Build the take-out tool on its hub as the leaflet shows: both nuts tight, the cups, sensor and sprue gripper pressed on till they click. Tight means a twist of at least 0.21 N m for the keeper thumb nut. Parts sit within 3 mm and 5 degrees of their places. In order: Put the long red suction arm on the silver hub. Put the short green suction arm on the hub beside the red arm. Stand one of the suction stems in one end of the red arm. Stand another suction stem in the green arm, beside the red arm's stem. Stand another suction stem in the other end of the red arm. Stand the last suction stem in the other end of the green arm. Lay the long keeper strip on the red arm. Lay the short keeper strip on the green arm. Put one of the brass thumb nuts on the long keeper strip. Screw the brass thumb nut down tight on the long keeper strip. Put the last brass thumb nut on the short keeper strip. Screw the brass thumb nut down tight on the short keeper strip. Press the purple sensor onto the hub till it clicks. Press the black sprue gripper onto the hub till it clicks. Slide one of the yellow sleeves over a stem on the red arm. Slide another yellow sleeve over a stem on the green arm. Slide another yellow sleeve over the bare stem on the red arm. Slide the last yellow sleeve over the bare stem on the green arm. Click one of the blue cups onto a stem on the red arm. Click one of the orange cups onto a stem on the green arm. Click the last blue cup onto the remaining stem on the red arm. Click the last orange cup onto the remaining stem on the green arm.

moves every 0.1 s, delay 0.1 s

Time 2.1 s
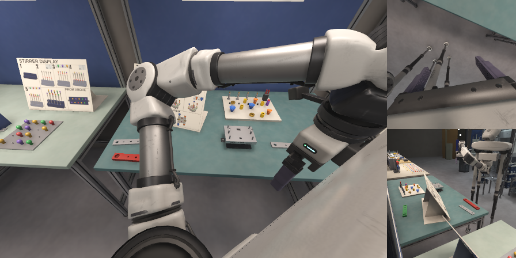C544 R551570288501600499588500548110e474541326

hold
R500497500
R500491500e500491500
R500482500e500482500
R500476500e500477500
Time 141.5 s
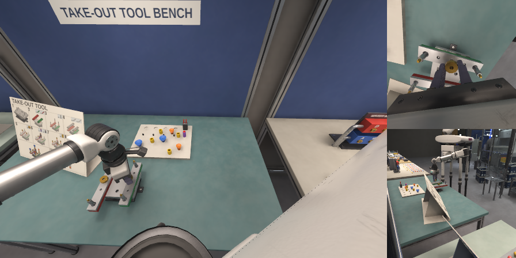C544 R435632318500600500546500411029e402551236

hold
R500502500
R501504500
R501506500
R500506500
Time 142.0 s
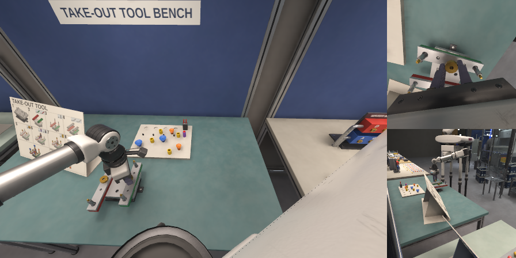C544 R435633318500600500546500411029e402551237

R500505499
R500503499
R500501500
hold
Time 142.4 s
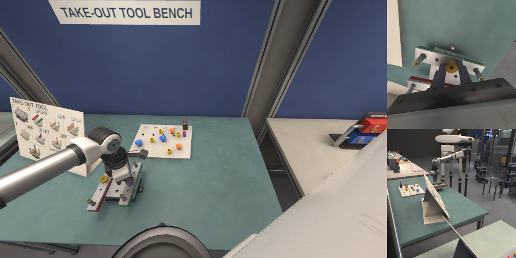C544 R435635318500600500546500411029e402553237

R500500500
hold
R500500500500504500500
R500500500500522500500
R500500500500542500500
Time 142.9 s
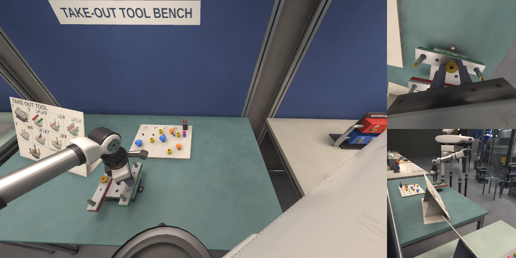C544 R435635318500600500540500408029e402553237

R500500500500551500500
R500500500500553500500
R500500500500553500500
R500500500500553500500
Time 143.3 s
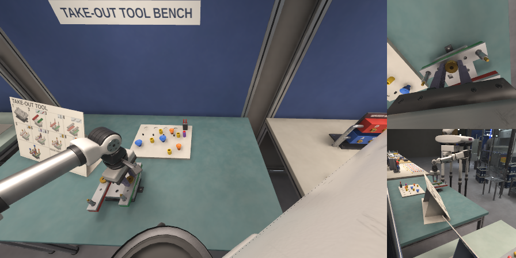C544 R435635318500600500466500406029e401556237

R500500500500553500500e498512499
R500500500500553500500
R500500500500554500500
R500500500500554500500
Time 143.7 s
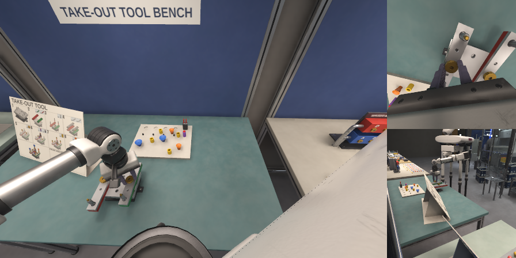C544 R435635318500600500409500459029e400560236

R500500500500553500500
R500500500500553500500
R500500500500553500500
R500500500499553500500
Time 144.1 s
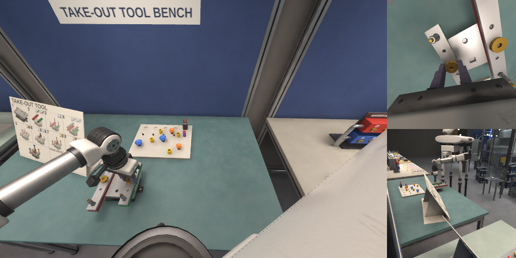C544 R435635318500600500407500537029e400562235

R500500500499553500500
R500500500500554500500
R500500500500554499500
R500500500499553500500
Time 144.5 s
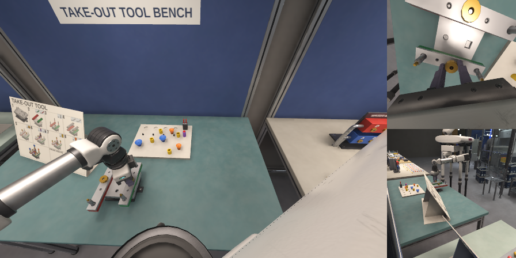C544 R435635318500600500462500593029e399564235

R500500500500553500500
R500500500500553500500e499509500
R500500500499553500500
R500500500499553500500
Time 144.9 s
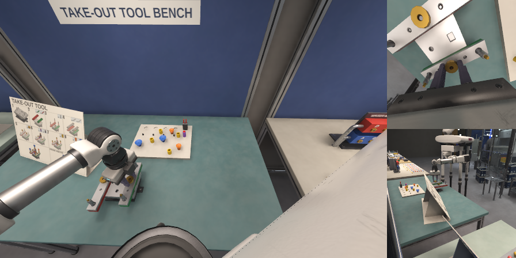C544 R435635318500600500540500592029e399567235

R500500500500554500500
R500500500499554500500
R500500500499553500500
R500500501500549500500
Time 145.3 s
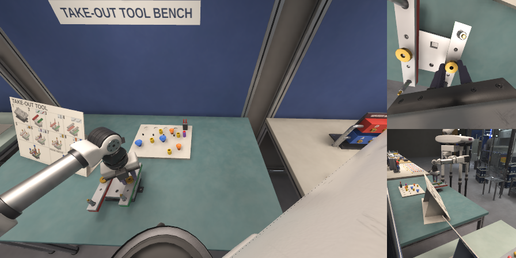C544 R435635318500600500594500535029e399569235

R500500501500531500500
R500499500500511500500
R500499500500502500500
hold
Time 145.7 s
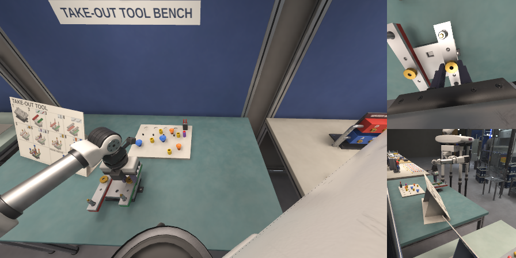C544 R435635318500600500600500498029e399570235

hold
R500500501500500500510
R500500501500500500507
hold
R500500500
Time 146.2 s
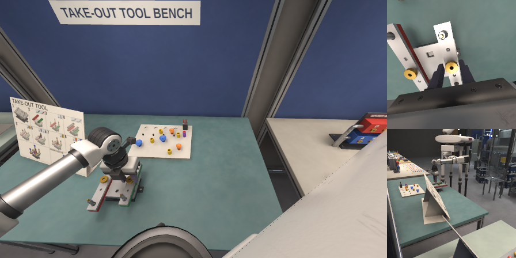C544 R435635319500600500600500497039e398570236

R500500499500496500500
R500500499500478500500
R500500500500458500500
R500500500500449500500e500499499
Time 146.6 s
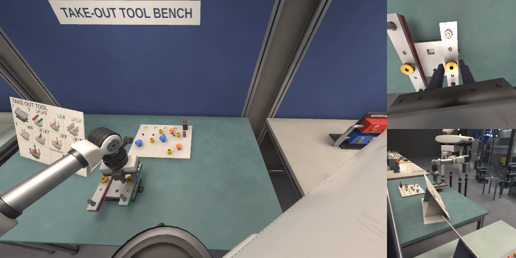C544 R435635318500600500598500520036e399570235

R500500500500448500500
R500500500500447500500
R500500500500447500500
R500500500500447500500
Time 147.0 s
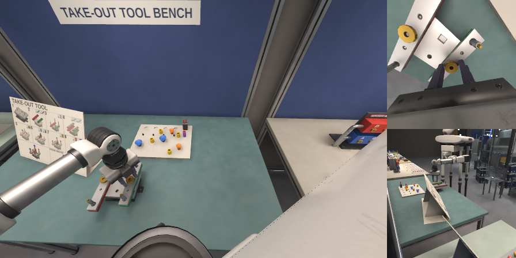C544 R435635318500600500554500584036e399568235

R500500500500447500500
R501500500500448500500e500498500
R501500500500448500500
R500500500500447500500
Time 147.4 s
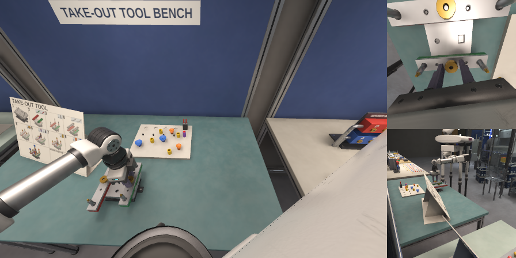C544 R435635318500600500479500598036e399566236

R500500500500447500500
R500500500500447500500
R500500500500447500500
R500500500500447500500
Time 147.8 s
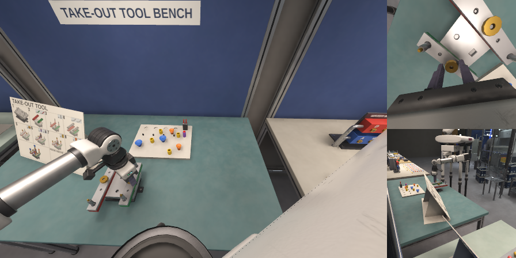C544 R435635318500600500415500553036e399564236

R500500500500448501500e500496499
R500500500500448501500
R500500500500447500500
R500500500500447500500
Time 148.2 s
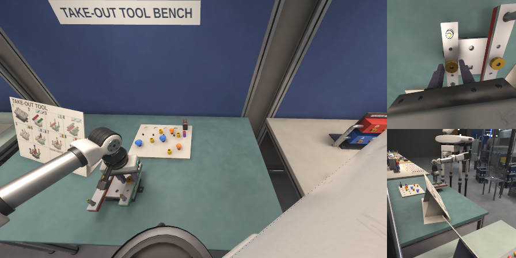C544 R435635318500600500403500477036e400562236

R500500500500447500500
R500500500500447500500
R500500500500447500500
R500500500500448500500
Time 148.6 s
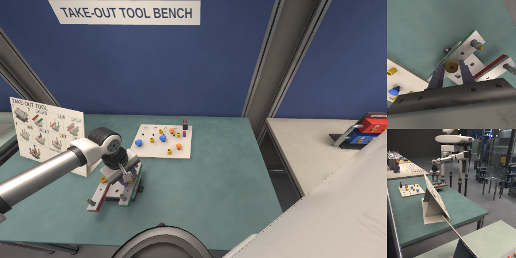C544 R435635318500600500449500414036e400558236

R500500500500448500500e501495500
R500500500500447500500
R500500499500450500500
R500500499500469500500
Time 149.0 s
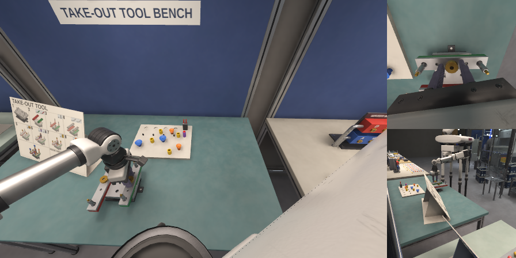C544 R435635318500600500525500403036e401555237

hold
hold
hold
R500500500500500500464
hold
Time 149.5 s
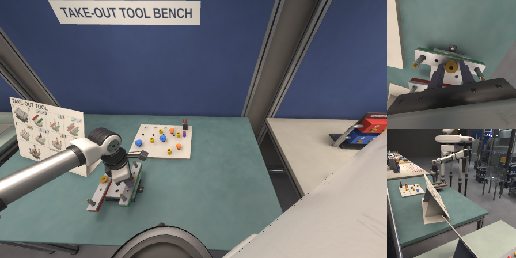C544 R435635318500600500542500409036e401554237

hold
hold
hold
hold
R500500500500512500500
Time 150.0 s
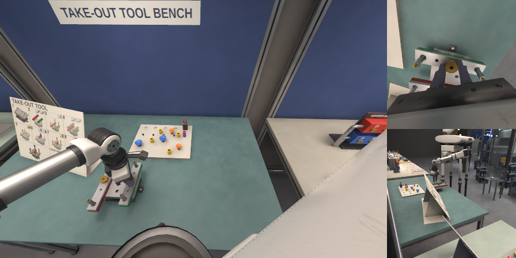C544 R435635318500600500542500409029e401554237

R500500500500533500500
R500500500500548500500
R500500500500552500500
R500500500500553500500e498510499
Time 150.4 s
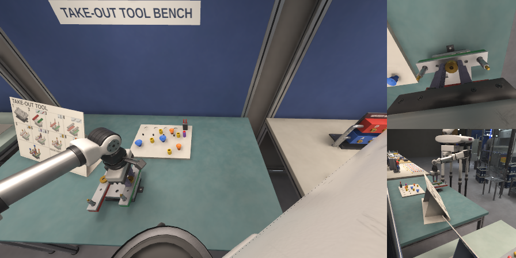C544 R435635318500600500491500400029e401555236

R500500500500553500500
R500500500500553500500
R500500500500553500500
R500500500500553500500
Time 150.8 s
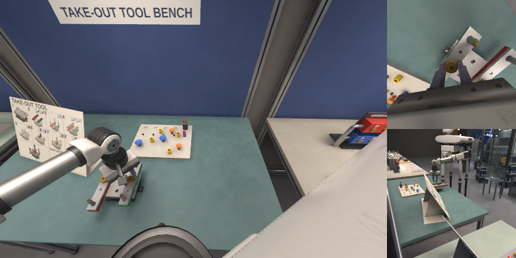C544 R435635318500600500423500437029e400559236

R500500500500552500500
R500499500500552500500
R500499500500553500500
R500499500500553500500e498509498
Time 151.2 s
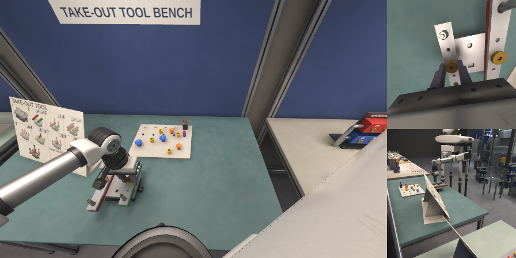C544 R435635318500600500401500511029e400561236

R500499500500553500500
R500499500500553500500
R500499500500553500500
R500499500500553500500
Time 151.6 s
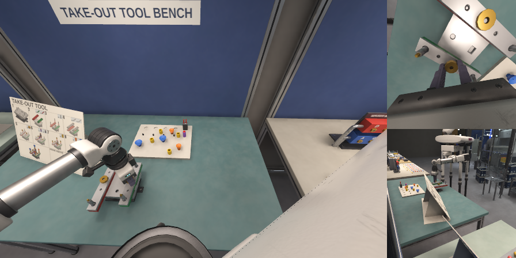C544 R435635318500600500438500579029e399565236

R500499500500553500500
R500499500500553500500
R500499500500553500500
R500499500500553500500
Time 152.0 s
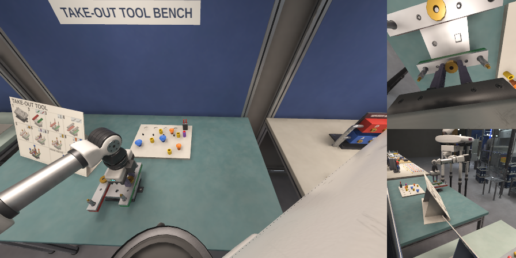C544 R435636318500600500513500599029e399567235

R500499500500553500500e500507502
R500499500500553500500
R500499500500552500500
R500499500499552500500
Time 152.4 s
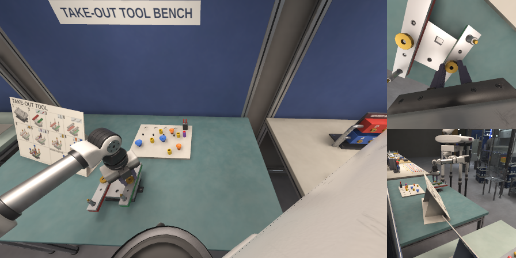C544 R435636318500600500580500560029e399569235

R500499500499553500500
R500499500500541500500
R500499500500520500500
hold
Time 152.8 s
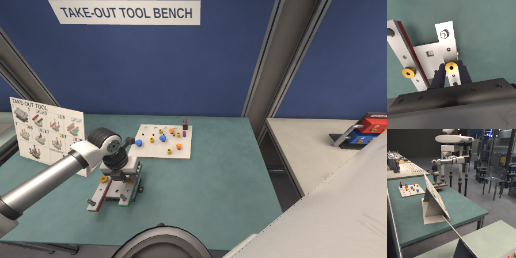C544 R435636318500600500600500499029e399570235

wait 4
R500498500
hold
hold
R500498500500500500510
R500498500500500500507
hold
hold
hold
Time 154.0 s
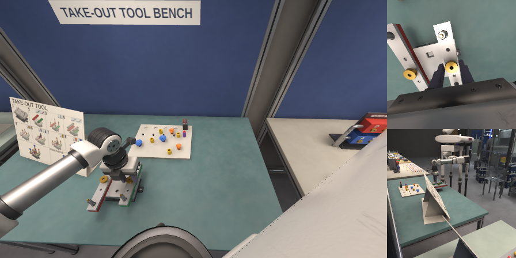C544 R435635318500600500600500497039e399570235

hold
R500501500500488500500
R500500500500467500500
R500500500500453500500e500498499
